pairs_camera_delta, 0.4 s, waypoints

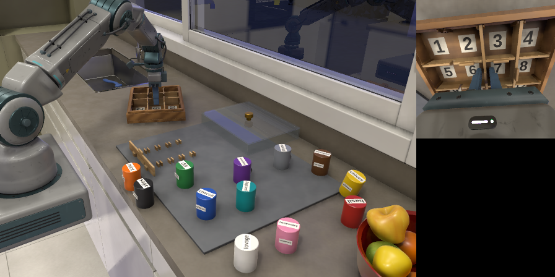R -202 -149 1432, 0 89 46, -13 -46 88, 17. Base. Camera 563, 0 -89 -46

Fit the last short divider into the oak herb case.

position x=+0 y=-15 z=-8 rotation rx=-0.1 ry=+0.0 rz=+0.0 grip=+1 | base forward=+0 left=+0 turn_left=+0.0
